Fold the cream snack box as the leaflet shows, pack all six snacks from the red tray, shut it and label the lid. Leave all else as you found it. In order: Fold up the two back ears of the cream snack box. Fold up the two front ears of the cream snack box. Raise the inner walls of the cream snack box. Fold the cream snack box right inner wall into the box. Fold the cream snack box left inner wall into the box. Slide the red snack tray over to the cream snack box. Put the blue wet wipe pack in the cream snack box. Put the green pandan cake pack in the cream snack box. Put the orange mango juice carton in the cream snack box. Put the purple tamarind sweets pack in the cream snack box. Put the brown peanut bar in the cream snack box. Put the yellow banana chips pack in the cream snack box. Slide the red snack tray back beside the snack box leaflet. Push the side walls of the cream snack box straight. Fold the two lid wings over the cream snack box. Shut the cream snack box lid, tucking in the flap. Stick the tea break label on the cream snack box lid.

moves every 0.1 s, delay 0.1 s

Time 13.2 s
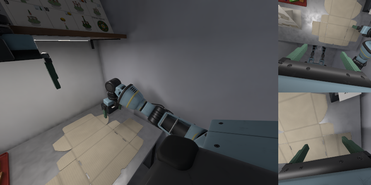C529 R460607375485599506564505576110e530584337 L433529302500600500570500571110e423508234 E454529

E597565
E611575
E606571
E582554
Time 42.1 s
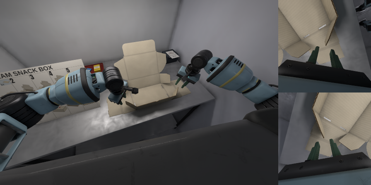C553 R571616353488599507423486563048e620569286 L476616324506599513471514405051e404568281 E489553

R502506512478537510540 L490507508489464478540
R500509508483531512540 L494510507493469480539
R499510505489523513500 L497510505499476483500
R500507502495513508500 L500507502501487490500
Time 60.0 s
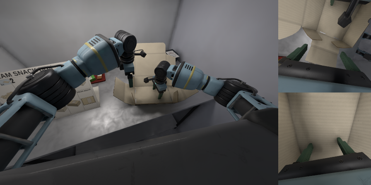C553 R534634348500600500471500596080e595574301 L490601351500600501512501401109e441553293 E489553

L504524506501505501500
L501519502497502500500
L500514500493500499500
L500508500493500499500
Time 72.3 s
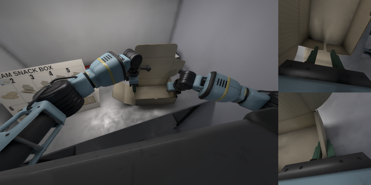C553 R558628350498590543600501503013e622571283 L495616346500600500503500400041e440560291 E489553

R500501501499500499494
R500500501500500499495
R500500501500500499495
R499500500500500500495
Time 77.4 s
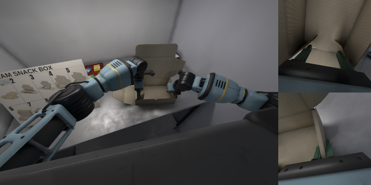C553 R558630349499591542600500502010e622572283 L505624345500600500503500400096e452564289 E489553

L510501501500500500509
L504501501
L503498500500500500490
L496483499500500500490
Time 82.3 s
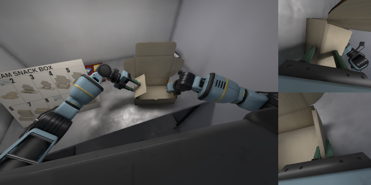C553 R558630349499591542600500503009e622572283 L499613346577563502563423501060e421587277 E489553

L501506500499500499500
L501510500
L501511501500500507500
L502511501500500517493
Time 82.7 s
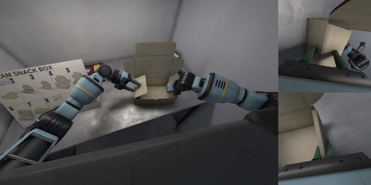C553 R558630349499591542600500503009e622572283 L499615346578563502563422501061e422587277 E489553

L502511501501499523500
L502512501504499525489
L501513501507499525500
L501515502510498524490
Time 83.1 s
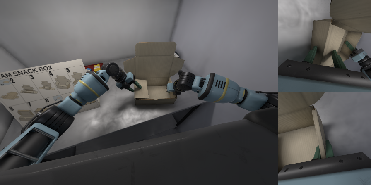C553 R558630349499591542600500502009e622572283 L500619346553584506585447499049e425580282 E489553

L499517502512497523500
L499516502514496521490
L496515503515495519490
L497514503515495517490e505498502
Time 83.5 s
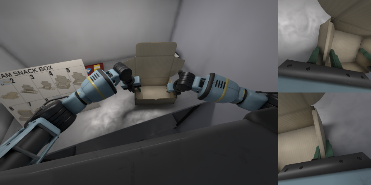C553 R558630349499591542600500502009e622572283 L499624347523594526597478496031e428578284 E489553

L496511503512496513490
L496509502509497509476
L494508501505497507500
L492508501501497507500
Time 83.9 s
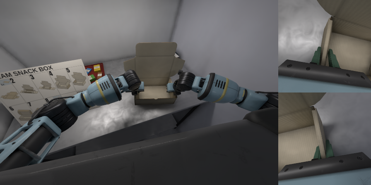C553 R558630350499591542600500502009e622572283 L498626348505590542600494500023e429577284 E489553

L492508501
hold
L493507501499499503500
hold
hold
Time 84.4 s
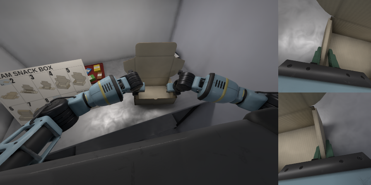C553 R558630349499591542600500502009e622572283 L497626347502590543600497501023e430577285 E489553

L493506501
L493504501
L494502501
L494501501
L495500501
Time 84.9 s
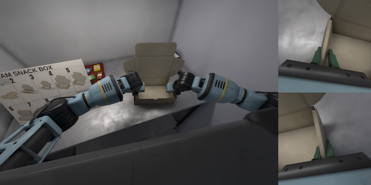C553 R558630349499591542600500502009e622572283 L497626347502590543600498501022e430577284 E489553

hold
hold
hold
hold
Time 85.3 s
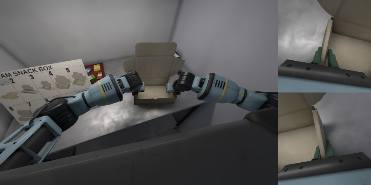C553 R558630349499591542600500502009e622572283 L497626347501590543600498501021e430577284 E489553

L497502501500501500500
L497502501500502497500
L498502500500503496500
L499502500500503496500
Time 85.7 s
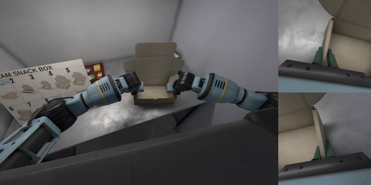C553 R558630349499591542600500502009e622572283 L496626348506590543600493500016e427578284 E489553

L500502500500502497500
L500502500
hold
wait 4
L499503500499499505500
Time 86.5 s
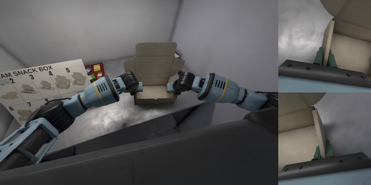C553 R558630349499591542600500502009e622572283 L496626348509590543600491498014e426578283 E489553

L498504500499496509500
L498505500499497508500
L498506500500499504509
L498507500
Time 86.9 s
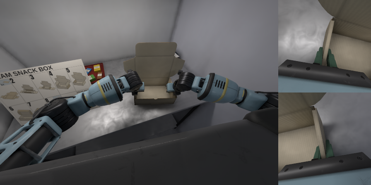C553 R558630349499591542600500502009e622572283 L496626348500590543600499502014e430577285 E489553

L498507500
L498508500
L498510500
L498513500
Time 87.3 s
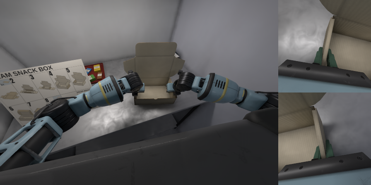C553 R558630349499591542600500502009e622572283 L496628348500590543600500502015e430578284 E489553

L498515500
L498512500499499501490
hold
hold
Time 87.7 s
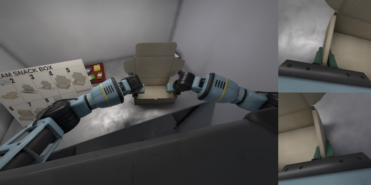C553 R558630350499591542600500502009e622572283 L496630348500590543600499502013e431579284 E489553

L498508500499500501495
hold
hold
hold
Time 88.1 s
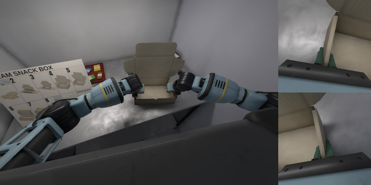C553 R558630350499591542600500502009e622572283 L496630348500590543600500502010e430579284 E489553

hold
L500509500499500500504
L500510500
L499510500500499501497
L499511501
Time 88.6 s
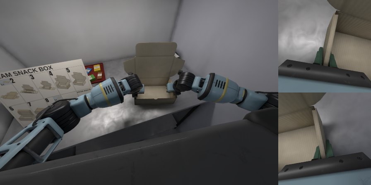C553 R558630350499591542600500502009e622572283 L496631347500591542600499501014e431579284 E489553

L499512501
hold
L499511501502500501506
L499512502
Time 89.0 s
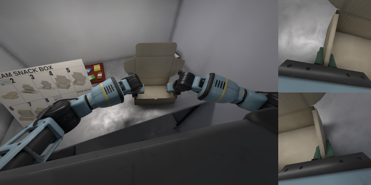C553 R558630350499591542600500502009e622572283 L496631348500591541600500502011e431579284 E489553

L499513502
hold
hold
hold
L498512502502499501513
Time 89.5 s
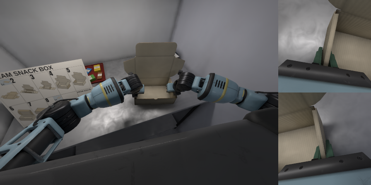C553 R558630350499591542600500502009e622572283 L496631348500591541600499501017e431579284 E489553

L498505502
L498497502e498496502
L499496502
hold
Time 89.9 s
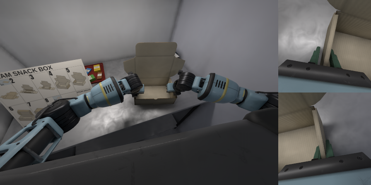C553 R558630349499591542600500502009e622572282 L496630347499591542600500502030e430578284 E489553

L500500500
hold
hold
hold
Re498508497
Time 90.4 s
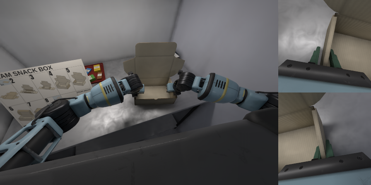C553 R558630349499591542600500503009e622572283 L496630347499590543600500502030e430578284 E489553

Re496518492
Re494524490
Re493525489
Re491526489
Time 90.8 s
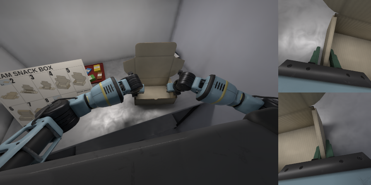C553 R558630349499591542600500503009e620581279 L496630347499590543600500502030e430578284 E489553

Re489526489
Re487527488
Re484528488
Re481528487
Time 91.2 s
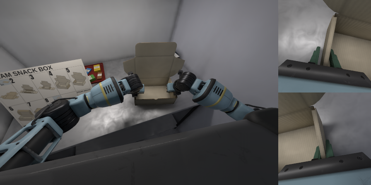C553 R558630349499591542600500503009e614592274 L496630347499591543600500502030e430578284 E489553

Re479527487
Re477526487
Re474526488
Re472525488
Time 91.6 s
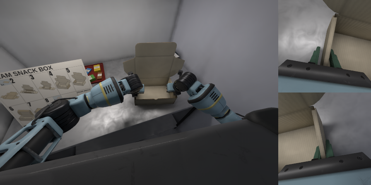C553 R558630349498591542600500503009e604604268 L496630348499591543600500502030e430578284 E489553

Re470523488
Re467521489
R499500501e465519490
Re464517490
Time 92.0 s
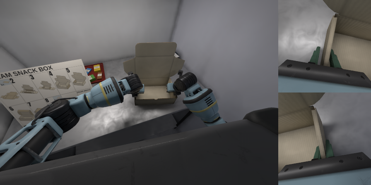C553 R558630349499591542600500503009e591613264 L496630348499590543600500502030e430578284 E489553

Re463515491
Re462513492
Re469509494
hold
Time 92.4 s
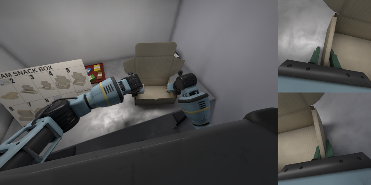C553 R558630349498591542600500503009e576618261 L496630347499591542600500502030e430578284 E489553

R500500500
hold
hold
R499500500
R497500500 L498500499 B501499499
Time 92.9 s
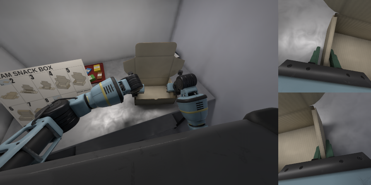C553 R558630349499591542600500503009e575618261 L496630347499591542600500502030e430578284 E489553

R494500500500499500500 L495500498500499500500 B501498497
R491500500 L491500498 B502496495
R489500499500499500500 L489500496500499500500 B502495493
R486500498500498500500 L486501495500498500500 B503493492
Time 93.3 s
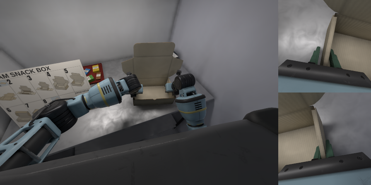C553 R555630349498591542600500504009e573618261 L492630346499591542600500503030e427579283 E489553

R483500498500498500500 L483501493500498500500 B504492490
R480500498500497500500 L481500492500497500500 B505491488
R478500497500497500500 L478500491500497500500 B505490486
R475500496500497500500 L476500490500497500500 B505489485
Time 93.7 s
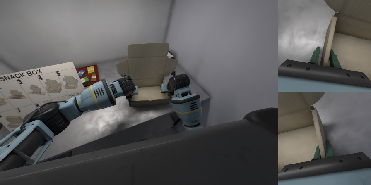C553 R546630348497591542600500508009e570618262 L484630343497590543600500507030e419580280 E489553

R474500495500497500500 L474500489500497500500e476499492 B506488485
R472500495500496500500 L473501488499497500500 B507487484
R470500495500496500500 L472501487499496500500 B507486482
R469500494500496500500 L471501486500496500500 B507486481
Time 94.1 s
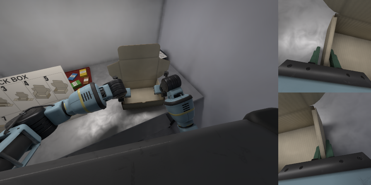C553 R534630346495591542599500513009e564618262 L472630338495591542599500512030e408580276 E489553

R469500493500496500500 L470500485500496500500 B507485481
R468500492500496500500 L469500484500496500500 B507485481
R468500492500496500500 L470501484500496500500e474497484 B507485480
R469500491500496500500 L470500483500496500500e475495483 B507485480
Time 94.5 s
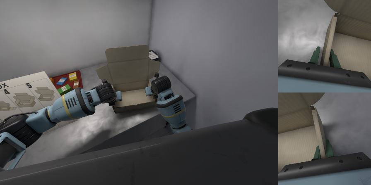C553 R520630343492591541598500518009e557618262 L459630331493591542598500518030e396580269 E489553

R469500491500496500500 L471500483500496500500e476496482 B507485481
R470500491500496500500 L472501483500496500500 B507486482
R471500491500496500500 L473501484499497501500 B507486482
R472500491500497500500 L474500484499497501500 B506487482
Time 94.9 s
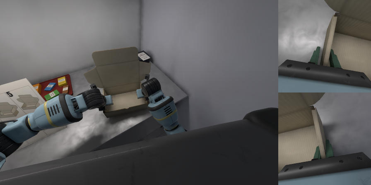C553 R507630340490591541597500524009e551617262 L447630325490591541597500523030e386579261 E489553

R474500491500497500500 L476500485500496500500 B506487483
R476500491500497500500 L478500485 B506488485
R478500492500497500500 L480501486500497500500 B505490487
R481500493500497500500 L482500488 B505491488
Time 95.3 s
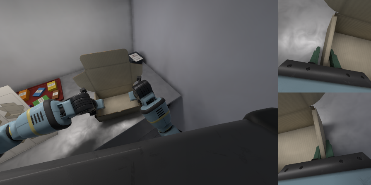C553 R496630336488591540596500528009e545617261 L437630318488591541596500528030e379578253 E489553

R483500493 L484500489500498500500 B504492489
R486500494500498500500 L487501491500498500500 B503493490
R489500495 L490500492500498500500e492494492 B503494492
R492500496500499500500 L493500494 B502495494
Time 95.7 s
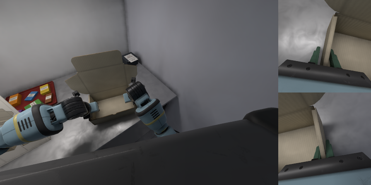C553 R490630334487591540595500531009e542616260 L431630314487591540595500531030e374576249 E489553

R494500498500499500500 L495500497 B502497497
R497500499
hold
hold
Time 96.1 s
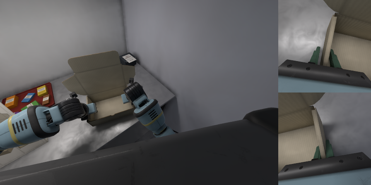C553 R489630333487591540595500532009e541616260 L430630313487591540595500531030e373575247 E489553

hold
L500500500
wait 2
R500500500 E504500
E524498
E554495
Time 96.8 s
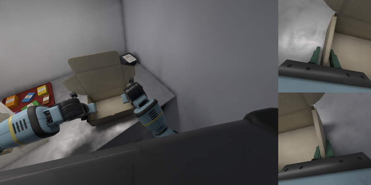C553 R490630334487591540595500531009e542616260 L430630314487591540595500530030e374575249 E490553

E583492
E597490
E590491
E562493
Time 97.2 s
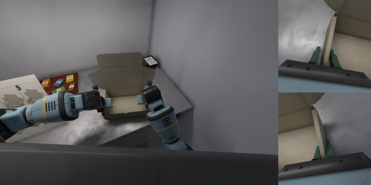C551 R524631331501591542600500498009e549616244 L461631332501591542600500497030e386576288 E509551

hold
hold
hold
hold
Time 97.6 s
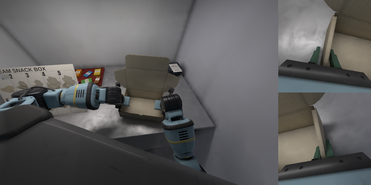C550 R540631325507591541598500482009e551617236 L478631336508591542598500481030e397576306 E518550

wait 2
L500500501500500500489
R500500501 L501500503500500500479
L501500504
R502499501500501500500 L502500504
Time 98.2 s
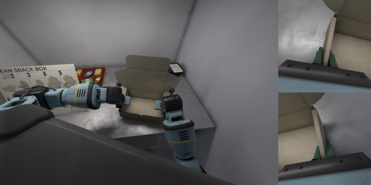C550 R540631326508591541598500482009e551617236 L479631337508591542598500481010e398576306 E518550

R507499498500502500500 L508500502500501500500
R515500494500503500500 L517500501500503500500
R526500489500505500500 L529500499500505500500
R534500485500506500500 L538500499500506500500
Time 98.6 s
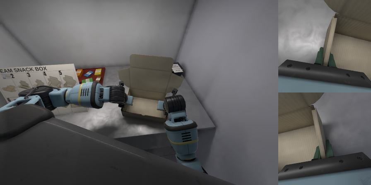C550 R546631323510591541597500477009e553618234 L486631338510591541597500477010e403578308 E518550

R538500484500507500500 L543500499500507500500
R537500484500508500500 L544500499500507500500e537504512
R536500484500508500500 L543500499500507500500e537502511
R534500484500507500500 L541500499500507500500e535502508
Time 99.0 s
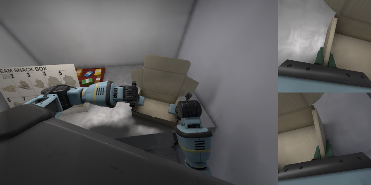C550 R562631316514591540594500466009e559620228 L504631337514591540594500467010e419580313 E518550

R527500488500505500500 L533500499500506500500
R518499492500504500500 L522500499500504500500
R508499496 L511500499
hold
